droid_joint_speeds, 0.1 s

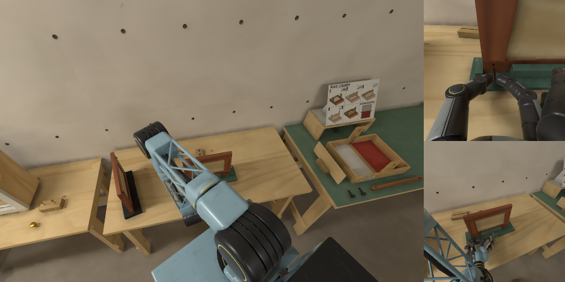R joints -5 92 -2 117 27 -87 107, 590 -104 58, 78 -41 -46, -47 -89 0, 4, tips 0 -15 175, 30 119 162, 0 12 178, -30 117 163. Torso joints 850. Camera 4 157 1179, 54 -39 -74, -59 -81 0

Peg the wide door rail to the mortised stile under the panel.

[0.01, -0.01, -0.01, -0.02, -0.01, 0.03, -0.01, 1.00, 0.000, 0.000, 0.000, 0.000, 0.000, 0.000, 0.000, 0.000, 0.000, 0.000, 0.000, 0.000, 0.000]
